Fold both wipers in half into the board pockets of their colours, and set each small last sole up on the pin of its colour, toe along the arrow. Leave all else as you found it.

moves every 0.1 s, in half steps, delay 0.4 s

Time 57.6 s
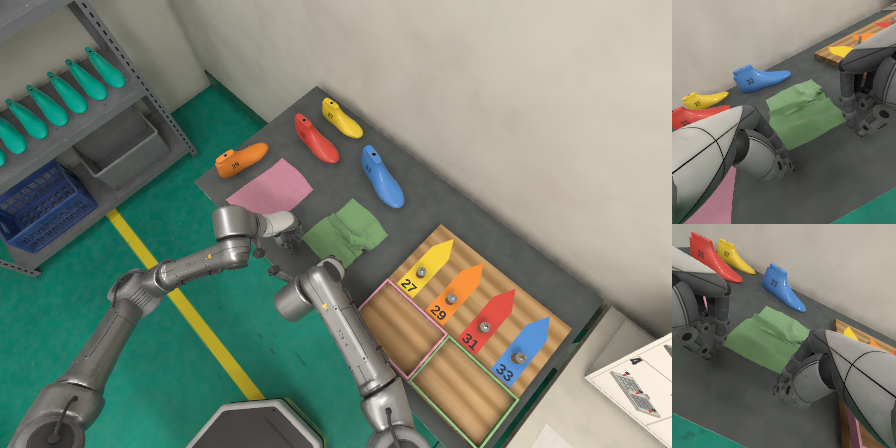C566 R473741315481598508572508568000t517541634i517560635m507547579r489543570e509682218 L451740339508598480427492432000t517459634i517440635m506453579r489457570e354724300

R510498502500500500500t499493500i499508500 Lt499508500i499491500
L502496499
hold
L500498497
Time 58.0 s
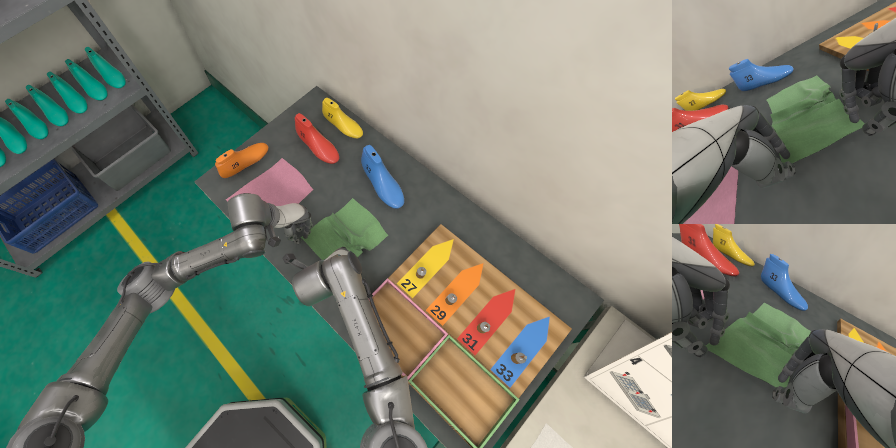C566 R478742319478598503571514569003t516537634i517564635m507547581r489543572e507682219 L455741343503598478429487431001t516462634i517437635m507453580r489457571e360721302

hold
hold
R499500496 L500500497
R499502496 L500502497
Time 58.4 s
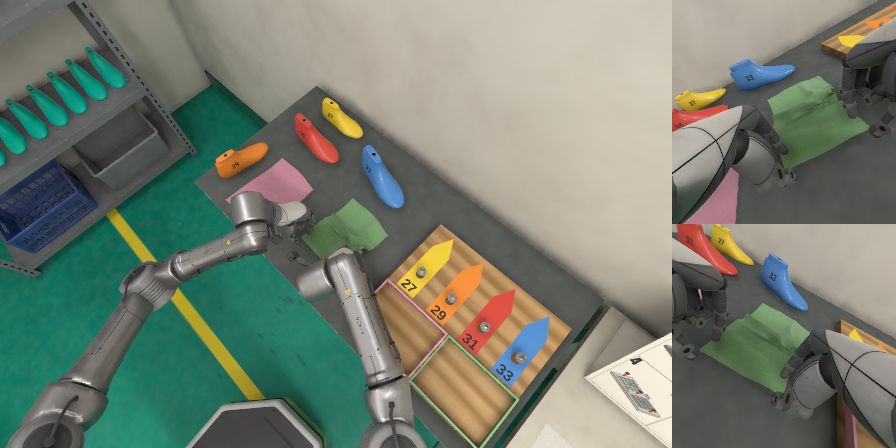C566 R479742320478598503571514569013t515530634i516572635m507547581r489543572e507682220 L456741344502598478429486431013t515470634i516429635m507453580r489457571e362720302

R500506497 L500506497
R500510497 L500508497
R500510497 L499510498
R499510498 L499510498
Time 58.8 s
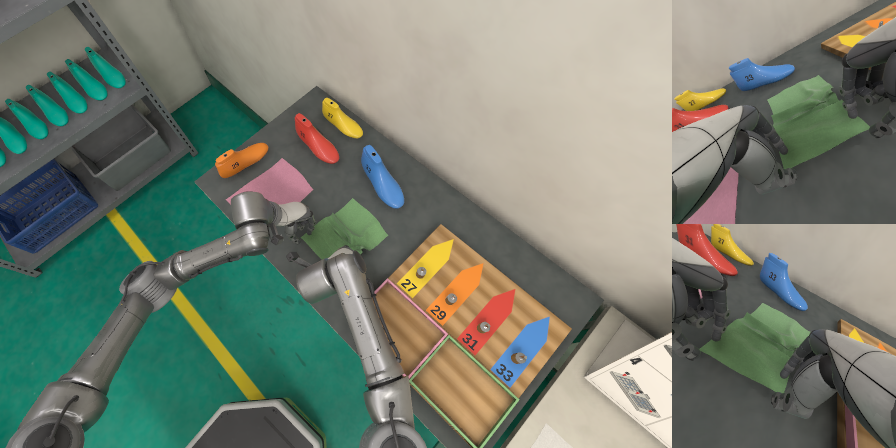C566 R479742320478598503571514569013t515530634i516572635m507547581r489543572e507683219 L456741344503598478429486431013t515470634i516428635m507453580r489457571e362720302

R499508498 L500508497
R500506497 L502506499
R499502493 L498502494
R493502488 L494500489
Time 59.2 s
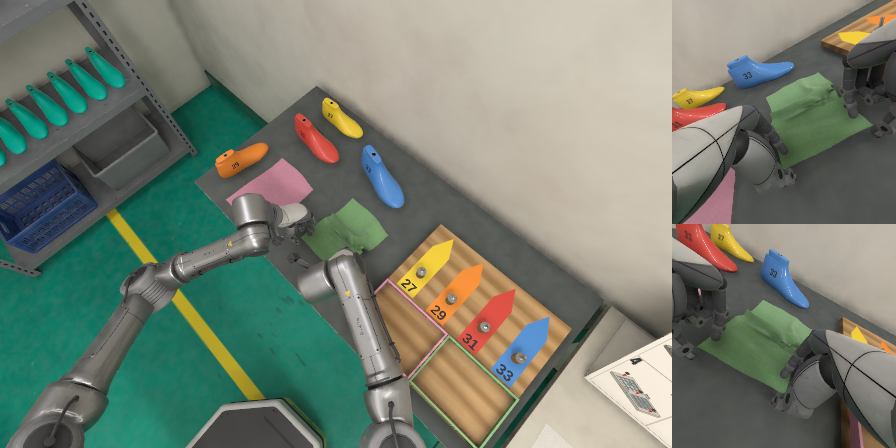C566 R479745320478598503571514569013t515530634i516572635m507547581r489543572e507684220 L456744344502598478429486431013t515470634i516428635m507453580r489457571e361722302

R488502482 L486500483
R483504476i500498500 L481502477
R480504472i500496500 L480502472i500502500
R479504471i500494500 L480502472i500503500
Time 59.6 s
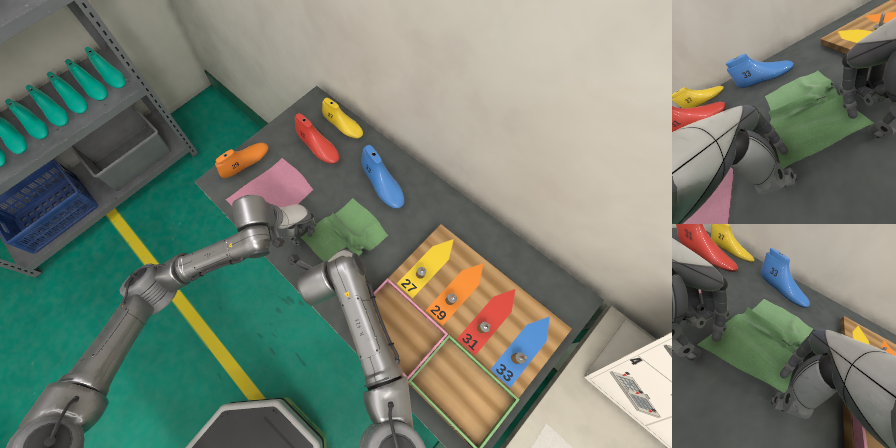C566 R479746319478598503571513569014t515530634i516574635m507547581r489543572e507684219 L455745344503598478429487431014t515470634i516427635m507453580r489457571e360722301

R479504471i500493499 L478502474i500504500
R477506472i500492499e502514496 L477502472
R477506472i500492499 L477504472i500506499
R477504469i501492499 L477504472
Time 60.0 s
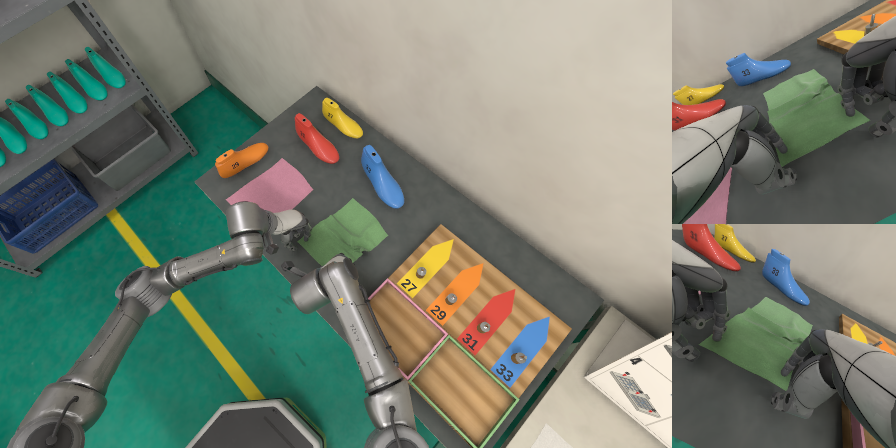C566 R475745315479598504571513569016t515530634i516576636m507547580r489543572e509684217 L452745339503598479429487431015t515470634i516425636m507453580r489457571e356725300

R479504471 L477504472i500506499
R477504472i501493498 L477502472i501506499
R477504472i500495499 L478502474
R478502474 L480502472
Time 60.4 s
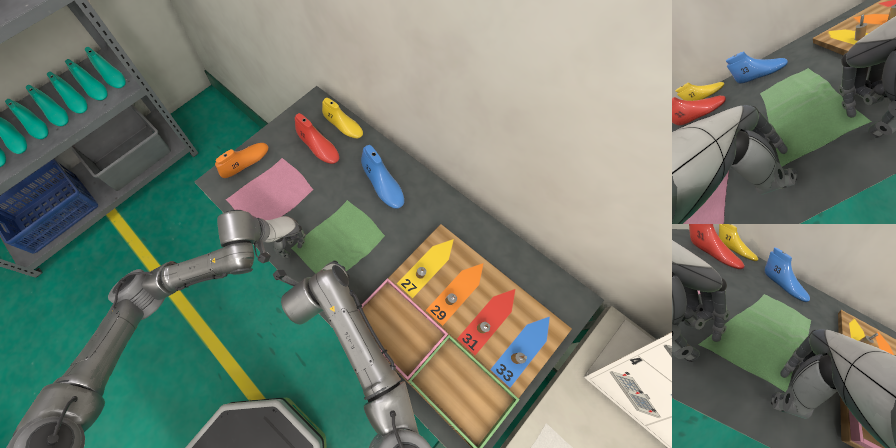C566 R471745309479598504571513569014t515530634i516573636m507547580r489543572e511685216 L447745334503598479429488431014t515471634i516427636m507453580r489457571e350726298

R478502474 L479502471i500503499
R477504472i500498499 L479500471
R477504472 L480500472i500502499
R479504471 L478500474i500501500
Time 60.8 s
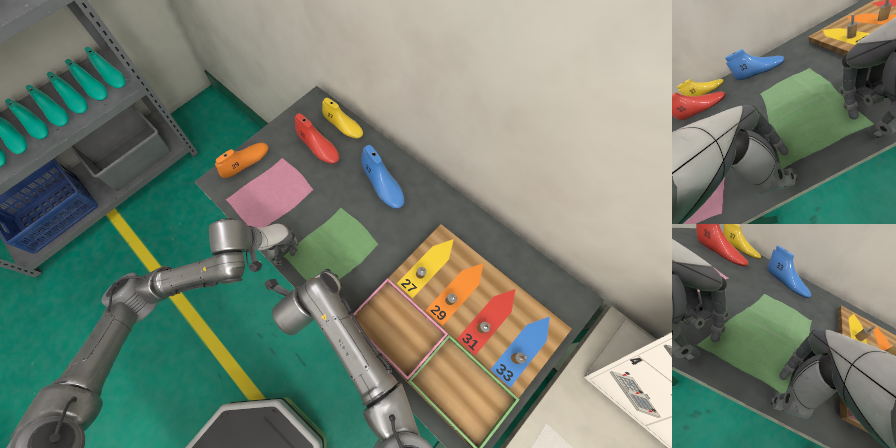C566 R467746305478598504571513569012t515530634i516569635m507547580r489543572e512685215 L443745329503598479429487431012t515471634i517430635m507453580r489457571e347728297

R480502472i500499500 L478500474i499500500
R480502472 L478500474i500499500
R481502474i500499500 L481502477
R485504479 L486502480i500501500
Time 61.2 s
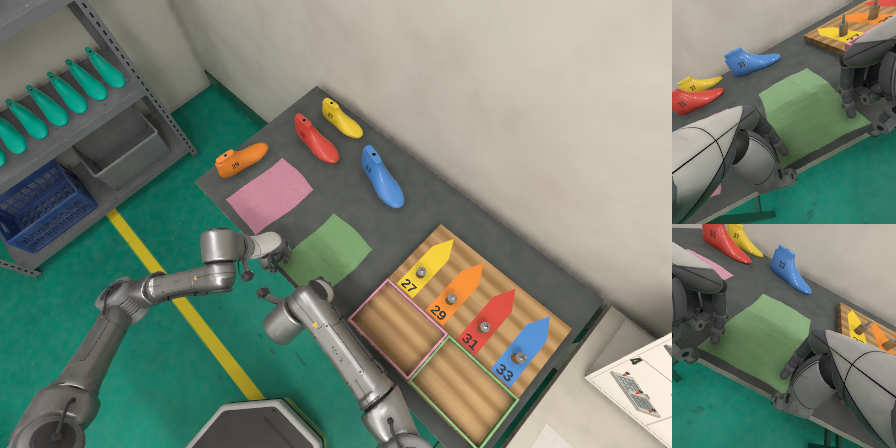C566 R463746300478598504571513569012t515530634i516570635m507547581r489543572e513685215 L439745324503598479429487431012t515471634i517431635m507453580r489457571e342729295

R490504485i500498500 L491502486
hold
hold
Li500505499
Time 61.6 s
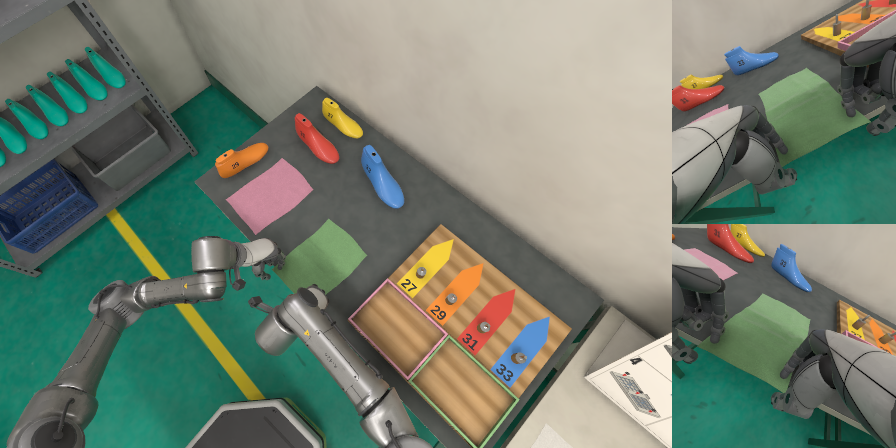C566 R459746295478598504571513569013t515530634i516571635m507547581r489543572e513685214 L435745319503598479429487431014t515470634i516427635m507453580r489457571e337730293

R496504493i500496499 L498504494
R495504491i500495499 L496502493
R494502489 L494500492i501506499
R494498489 L494496492
R495492491i500495499 L498490494
R498486494i500498499 L500484497i500498500
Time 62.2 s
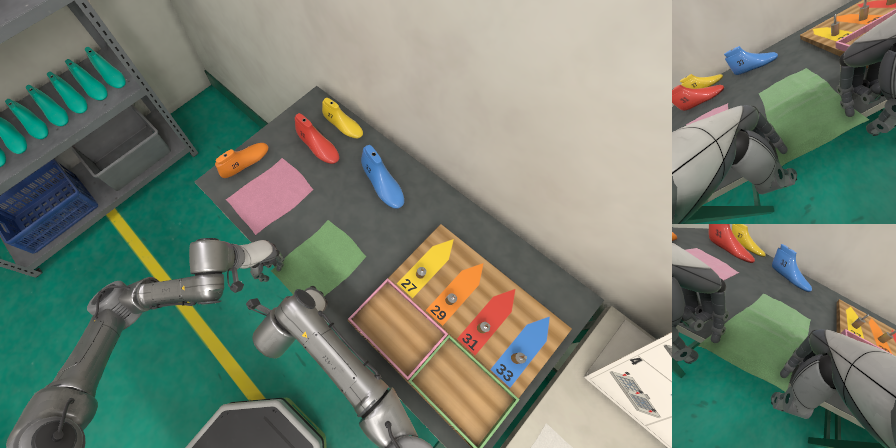C566 R458745295479598504571513569014t515530634i516573636m507547581r489543572e513684214 L434745318503598479429487431014t515470634i516427636m507453580r489457571e336731293

R500486497502500496500i500502500e498500501 L500486497505500496500
R497490497508500491500t500499500i500504500 L499488496509500492500t500501500i499496501
R496496495514500486500i500503501 L496494495513500487500
R498500494517500483500t500498500i500504500 L496500495516500482500t500502500i500497500
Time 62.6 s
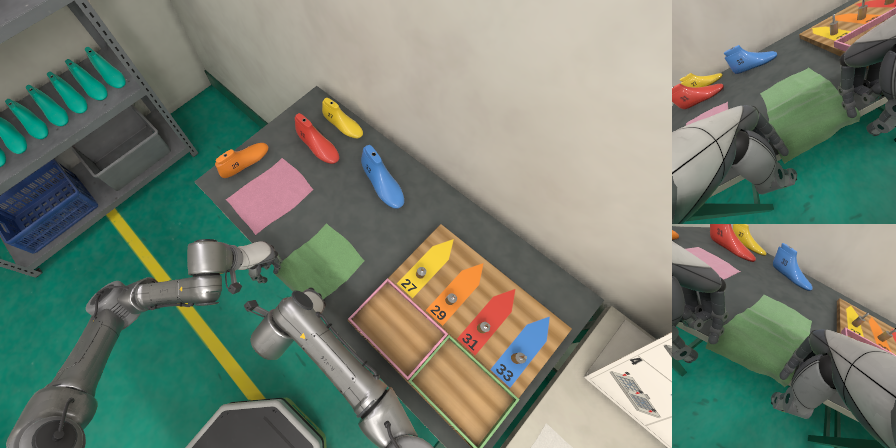C566 R457745293478598503571514569012t515530634i516569635m507547580r489543572e513684214 L433744317503598478429487431011t515470634i517432635m507453580r489457571e336730293

R496502493519500482500i500502500 L498504494518500480500i500498500
R496502493518500480500t500498500i500502500 L498504494519500482500i500499500
R498504494518500480500t500498500i500502500 L498504494520498481500t500502500i500498500
R498506494518500480500t500497500i500503500 L498506494519500479500
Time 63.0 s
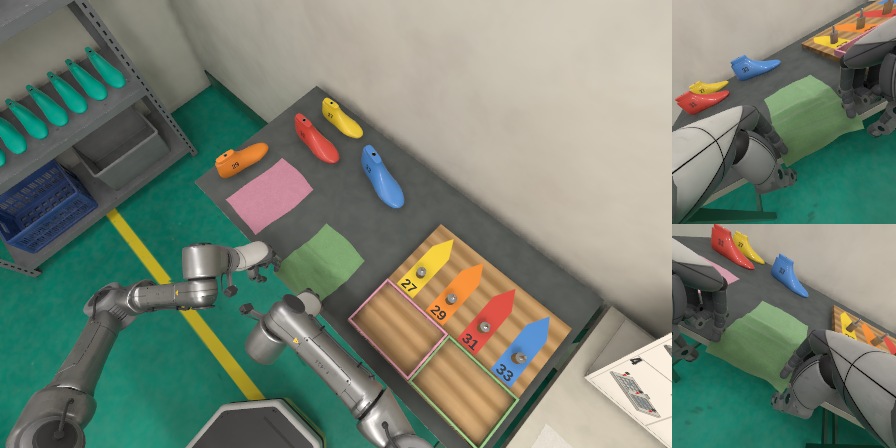C566 R457743293484598509572505570014t515529634i517571635m507547581r489543572e513683215 L433742317508598484429495430014t515471634i516428636m507453580r489457571e333731291

R498506494519500482500 L498506494518500480500t500503500i500497500
R498506494519500482500t499498500i499502500e480490516 L498506494519500482500t500501500
R498506494518500480500t499498500i499502500e475476523 L498506494519500482500t499503500i499497500
R496504495518500480500t500498500i500503500e466470528 L496508495518500480500t500502500
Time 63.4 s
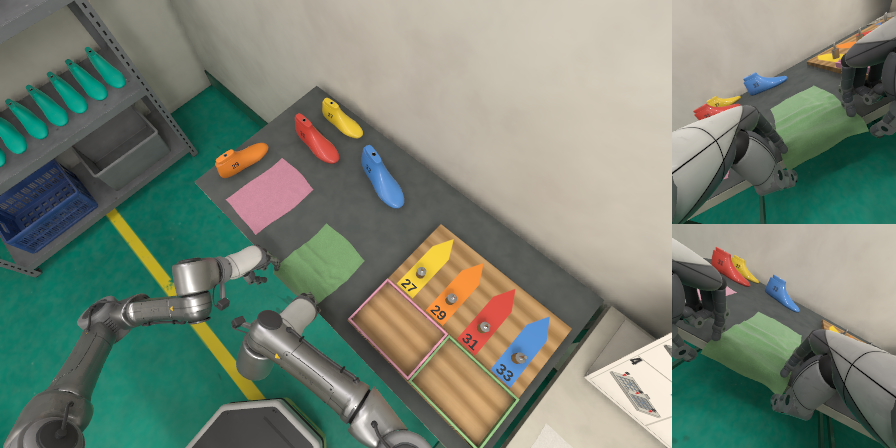C566 R457744293498597522571485569017t515527634i517574635m507547581r489543572e511682216 L433743317522597498430515430016t515473634i517426635m507453580r489457571e327738283

R496506495518500480500t500497500e460470530 L498508494518500480500t500503500i500497500
R498506494518500480500e457472530 L498506494520500481500t500501500i500499500e496518467
R499506493518502480500t500497500i500502500e454478530 L498508494519500479500t500503500i500497500e493540441
R499504496517502483500e452480529 L498508494518500480500t500502500i500499500e502528452
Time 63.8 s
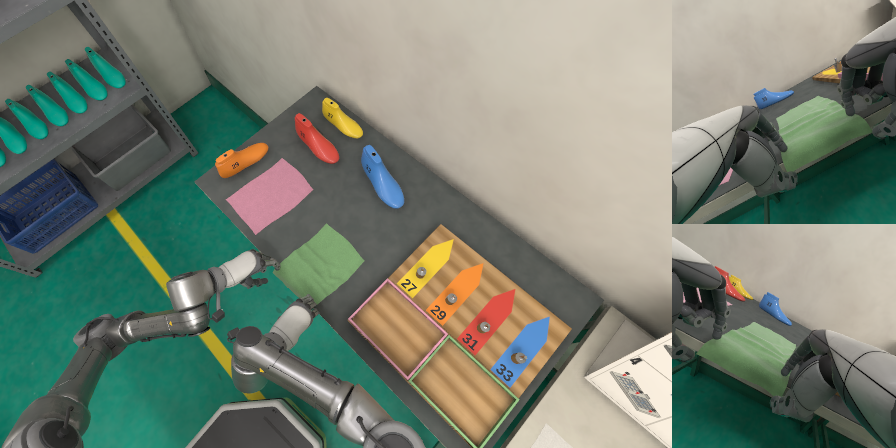C566 R457745293512593536567466566021t514525634i516577635m507547581r489543572e507679220 L433744317536593511433534434020t514475634i517423635m507453580r489457571e322745272

R497502497514500486500t500498500i500502500e458486524 L500506497513500484500t500503500i500498500e506530444
R500502500510500490500e467492517 L501506502511500488500e513526453
R507502502505502493500e476490512 L505504503
R507502502e485490507 L505502503e509504498
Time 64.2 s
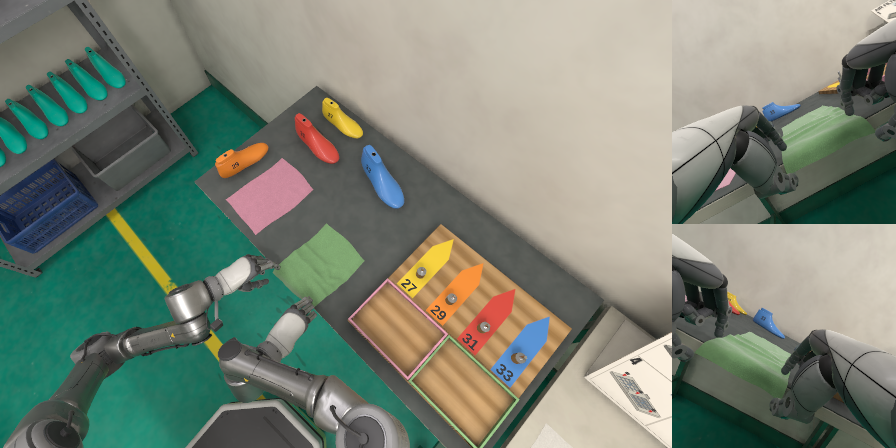C566 R457747293526583550560446559026t514521634i517580635m507547581r489543572e496672228 L433746317550583525440554441025t514478634i516420635m507453580r489457571e318754258

R505498503e491488505 L505498503e507496499
R504496502e491486505 L504496502e504496502
Re493494504 Le503502503
hold
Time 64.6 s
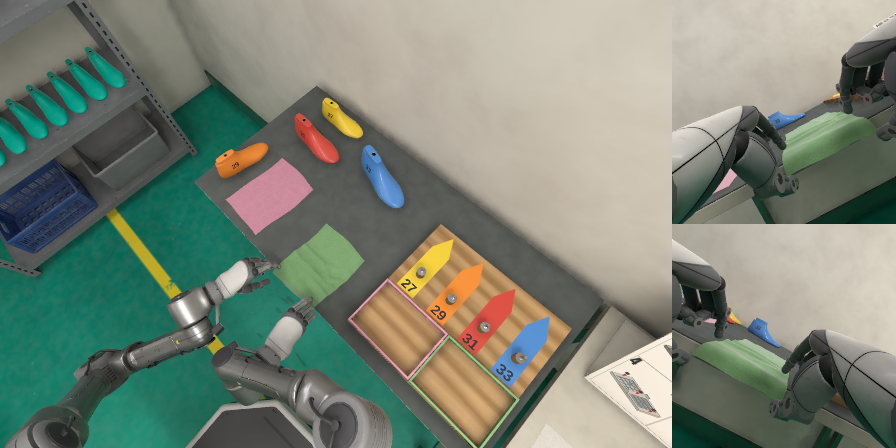C566 R458748294531578555556438555028t514520634i517581635m507547581r489543572e491669230 L434747318555578530444562445028t514480634i517419635m507453580r489457571e320758252

L500498497
hold
Rt500499500i500502500 Lt500501500i500499500
R500500497e494496502 Li500498500
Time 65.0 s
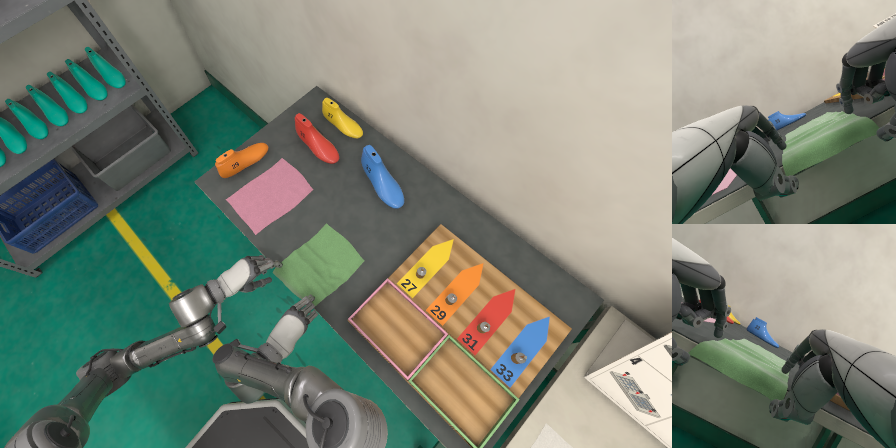C566 R459747294531578554557439555028t514520634i517581635m507547581r489543572e489667231 L434747319555578530444561445028t514480634i517419635m507453580r489457571e321757252

R502500499t500498500e488490505 L502498496
R503500497t499496500i499503500e488486505 L505498496t500503500i500497500
R505500496t500497500i500502500e488488505 L506500495t500502500i500499500
R505500496t499495500i500504500 L506500495t499505500i499496500
R505500496t500499500i500501500 L506500495t500501500i500499500
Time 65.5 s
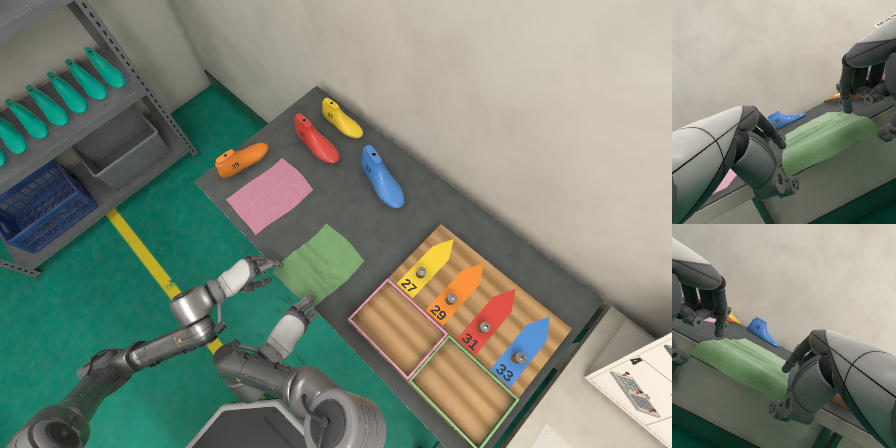C566 R459748294531578554557439555030t513519634i517583635m507547581r489543572e488666231 L434747318555578530444561445029t513481634i517417635m506453580r489457571e321758253

R506502498t500496500i500504500 L506502498t499504500i500496500
R507506499 L507504499i500497500
R507508502 L507504502i500497500
R505508503 L507504505
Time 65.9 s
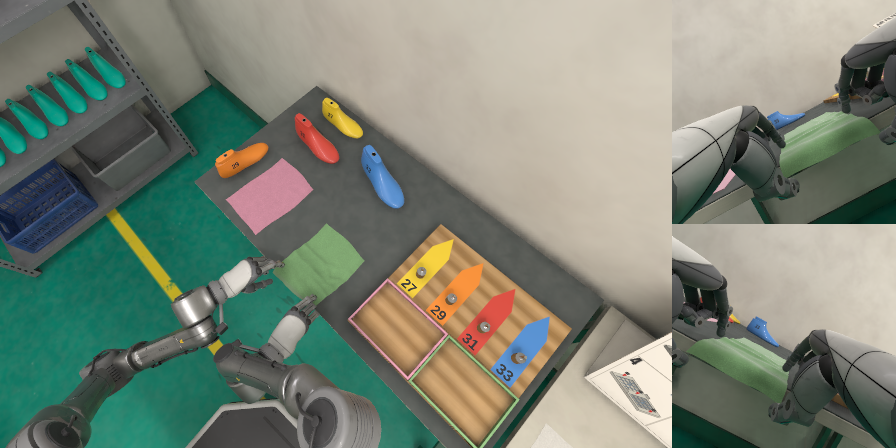C566 R460748294531578554557439555036t513515634i516587635m507547581r489543572e487664232 L435747318555578530444561445035t513485634i516414636m506453580r489457571e322759252

R507508505 L505504506t500501500
R509506508 L506502508
R510502510 L510500510
R512498511 L512498511
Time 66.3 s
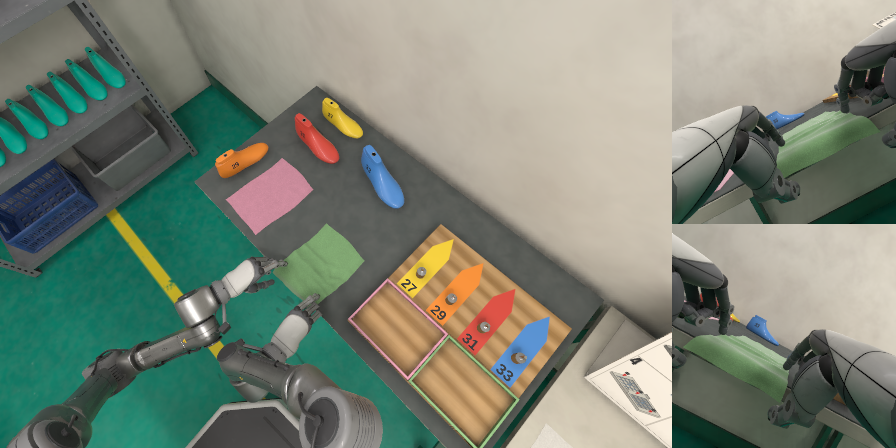C566 R461750295531578554557439555040t512512634i516589635m507547581r489543572e487665232 L437748319555578530444561445039t512487634i516411636m506453580r489457571e323759252

R510496510 L510496510
R507494505 L508492506
R503490500 L503490500
R500486497 L499490498
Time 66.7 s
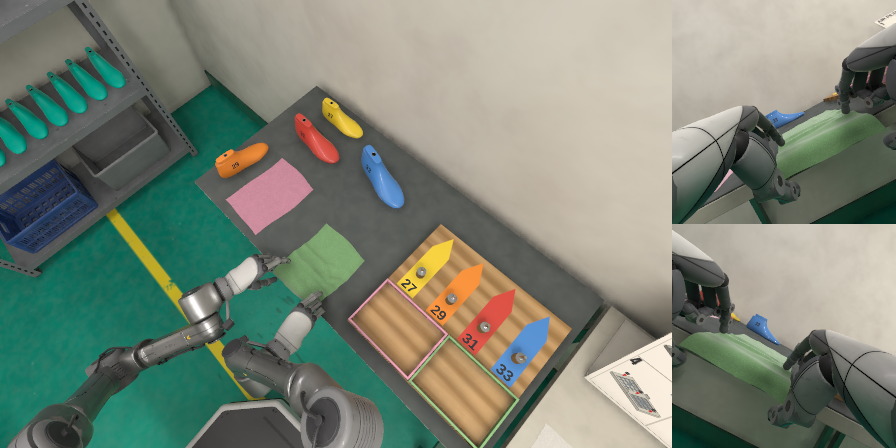C566 R463751298531578554557439555040t512512634i516590635m507547581r489543572e488666231 L439749321555578530444561445039t512488634i516411636m506453580r489457571e326759254

R499484496 L499488496
R498484494 L499488496
R497484497 L498488494
R497486497 L498488494
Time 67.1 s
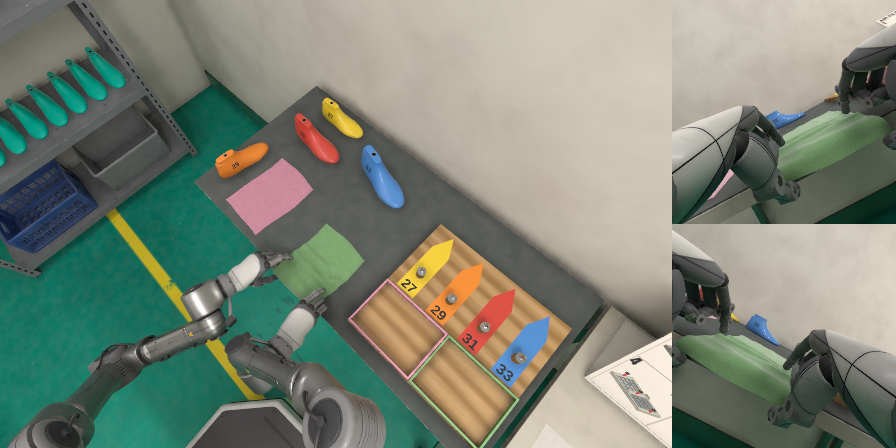C566 R464749299531578554557439555040t512512634i516590635m507547581r489543572e488665231 L440748322555578530444561445039t512488634i516411636m506453580r489457571e327758256

R499486496 L499488496
R499486496 L499488496
R499486496 L499486496
R500486497 L500484497
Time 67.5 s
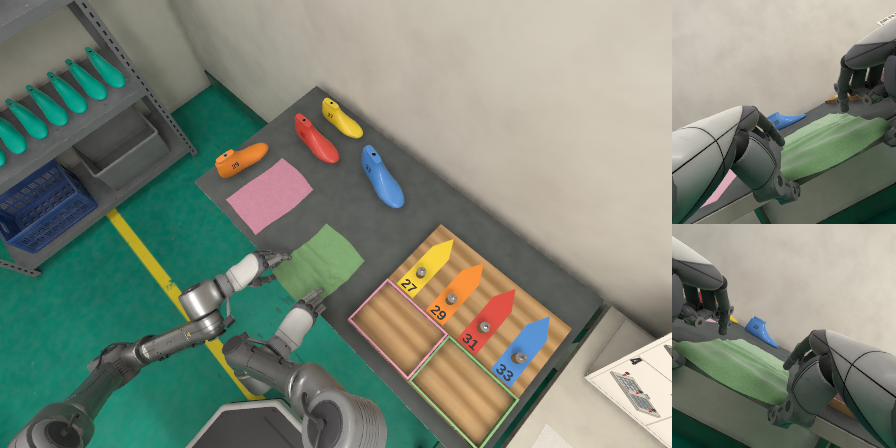C566 R464747298531578554557439555040t512512634i516590635m507547581r489543572e488662231 L439746322555578530444561445039t512488634i516411636m506453580r489457571e326758257

R502488499 L502486499
R502490499 L502490499
hold
hold
